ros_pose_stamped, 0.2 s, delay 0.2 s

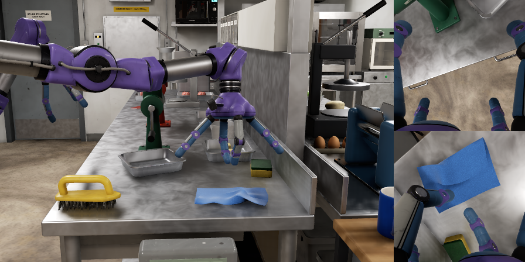R 755 -440 980, -14 -16 -98, 47 85 -21, 32, tips 0 -26 179, 146 0 157, 0 26 179, -146 0 157. L 629 153 1092, 46 -23 -85, -37 -93 5, 195, tips 0 110 179, 110 0 179, 0 -110 179, -110 0 179. Camera -88 -1166 1308, 68 70 -22, 71 -70 0
right_pose: {position: {x: 0.7549, y: -0.4400, z: 0.9796}, orientation: {x: -0.251, y: -0.962, z: 0.096, w: 0.048}}
right_gripper: {position: 0.0323}
right_thumb: {thumb_x: 0.0000, thumb_y: -0.0261, thumb_z: 0.1790}
right_index: {index_x: 0.1460, index_y: 0.0000, index_z: 0.1574}
right_middle: {middle_x: -0.0001, middle_y: 0.0258, middle_z: 0.1788}
right_ring: {ring_x: -0.1462, ring_y: 0.0000, ring_z: 0.1571}
left_pose: {position: {x: 0.6292, y: 0.1525, z: 1.0916}, orientation: {x: 0.947, y: -0.174, z: 0.259, w: 0.074}}
left_gripper: {position: 0.1954}
left_thumb: {thumb_x: 0.0000, thumb_y: 0.1097, thumb_z: 0.1788}
left_index: {index_x: 0.1098, index_y: 0.0000, index_z: 0.1788}
left_middle: {middle_x: 0.0001, middle_y: -0.1098, middle_z: 0.1788}
left_ring: {ring_x: -0.1098, ring_y: 0.0000, ring_z: 0.1788}

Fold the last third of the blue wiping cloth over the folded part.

right_pose: {position: {x: 0.7504, y: -0.4402, z: 0.9692}, orientation: {x: -0.134, y: -0.987, z: 0.079, w: 0.040}}
right_gripper: {position: 0.0731}
right_thumb: {thumb_x: 0.0000, thumb_y: -0.0464, thumb_z: 0.1789}
right_index: {index_x: 0.1458, index_y: 0.0000, index_z: 0.1576}
right_middle: {middle_x: -0.0001, middle_y: 0.0468, middle_z: 0.1787}
right_ring: {ring_x: -0.1462, ring_y: 0.0000, ring_z: 0.1570}
left_pose: {position: {x: 0.6293, y: 0.1527, z: 1.0915}, orientation: {x: 0.947, y: -0.174, z: 0.259, w: 0.074}}
